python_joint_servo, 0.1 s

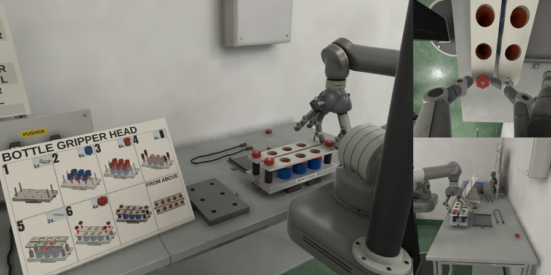R joints 109 76 112 130 -105 120 -10, 339 -227 133, 0 0 -100, 100 -9 0, 39, tips 0 -32 176, 30 124 157, 0 30 178, -30 124 157. Torso joints 730. Base. Camera -268 625 524, 80 -48 -36, -53 -85 -4
arm.servo_j([1.901, 1.322, 1.957, 2.272, -1.840, 2.092, -0.176])
arm.gripper.move(0.039)
arm.move_thumb(0.000, -0.032, 0.176)
arm.move_index(0.030, 0.124, 0.157)
arm.move_middle(0.000, 0.030, 0.178)
arm.move_ring(-0.030, 0.124, 0.157)
torso.move(0.730)
base.move(0.000, 0.000, 0.000)

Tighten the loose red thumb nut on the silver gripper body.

arm.servo_j([1.919, 1.301, 1.944, 2.278, -1.808, 2.041, -0.582])
arm.move_index(0.030, 0.125, 0.157)
arm.move_ring(-0.030, 0.124, 0.158)
torso.move(0.733)
